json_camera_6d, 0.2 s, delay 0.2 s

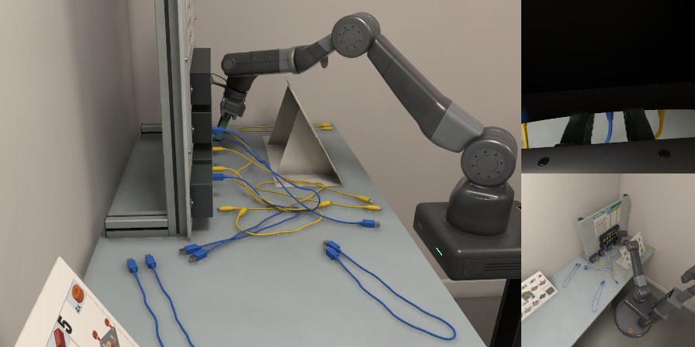R -129 -122 1589, -38 86 34, -9 -40 91, 27. Base. Camera 613, 2 -92 -40
{"arm": {"position": [-0.129, -0.122, 1.589], "rotation": [-0.921, -0.314, -0.229, -0.091, -0.398, 0.913], "gripper": 0.027}, "base": [0.000, 0.000, 0.000]}

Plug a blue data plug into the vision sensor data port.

{"arm": {"position": [-0.101, -0.162, 1.526], "rotation": [-0.950, -0.284, -0.133, -0.009, -0.401, 0.916], "gripper": 0.027}, "base": [0.000, 0.000, 0.000]}
